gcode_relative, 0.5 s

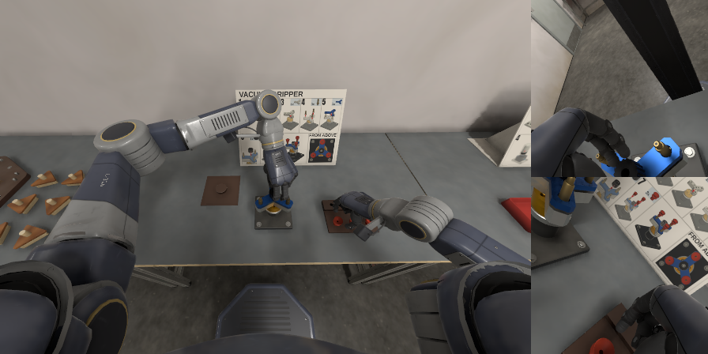R 354 -245 65, 0 0 -100, 92 39 0, 27, tips 15 18 124, 15 76 126, 6 44 74, -10 40 66, -22 39 59. L 402 -28 145, 0 0 -100, 92 38 0, 29, tips 15 -24 125, 23 -68 125, 5 -67 125, -10 -43 56, -22 -42 51. Base. Head 0 52. Camera 109 -2 590, 61 0 -79, 0 -100 0

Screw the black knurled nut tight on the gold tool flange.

T1 G91 G1 X0.0 Y0.1 Z0.0 A0.0 B0.0 C0.0 S26.7
T2 G91 G1 X0.4 Y0.8 Z0.4 A0.0 B0.2 C49.3 S34.5
T2 M100 (thumb) -0.1 1.1 -0.4
T2 M100 (index) 0.0 -1.4 0.5
T2 M100 (middle) 0.0 -3.1 -0.2
T2 M100 (ring) 0.1 1.3 4.2
T2 M100 (little) -0.2 2.0 3.4
